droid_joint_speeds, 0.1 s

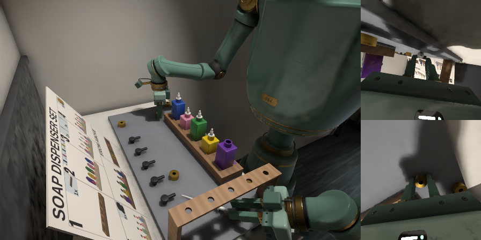R joints 8 19 1 99 67 -131 69, 379 -345 27, 0 0 -100, -34 -94 0, 29. L joints 17 54 -60 99 -57 7 -86, 405 177 41, 55 -69 -47, 78 62 0, 23. Torso joints 452. Base. Camera 687 368 493, -42 -73 -54, -88 48 4

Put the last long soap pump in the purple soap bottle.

[0.00, 0.00, 0.00, 0.00, 0.00, 0.00, 0.00, 1.00, 0.13, -0.15, -0.13, -0.15, -0.03, -0.04, 0.05, 0.79, 0.000, 0.000, 0.000, 0.00]
